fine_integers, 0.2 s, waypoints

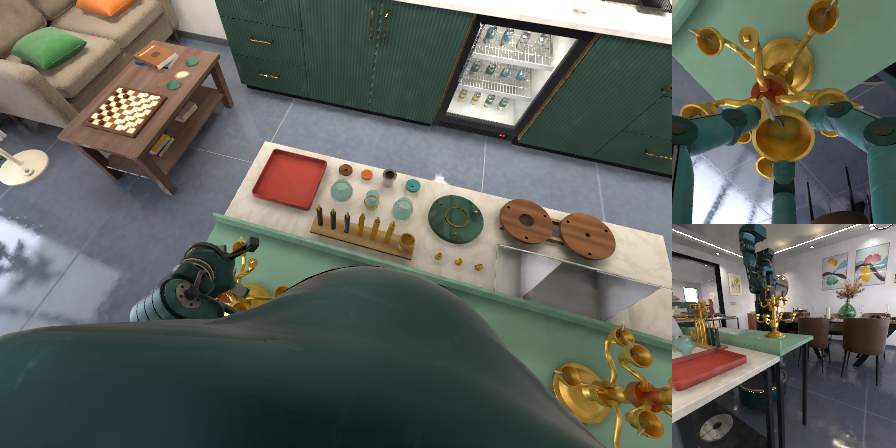R 191 291 1119, 11 10 -99, -93 -34 -13, 40, tips 0 -29 152, 24 14 152, -25 14 152. Base. Camera 91 19 1719, 44 13 -89, 28 -96 0
19095,29062,111851,-24607,17126,-459,3971,0,-2852,15163,2361,1363,15155,-2484,1434,15207,0,0,0

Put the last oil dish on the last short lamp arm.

23482,29867,111079,-23671,18650,-497,2482,0,-1855,14831,862,714,14555,-691,538,14488,-2,-1,2
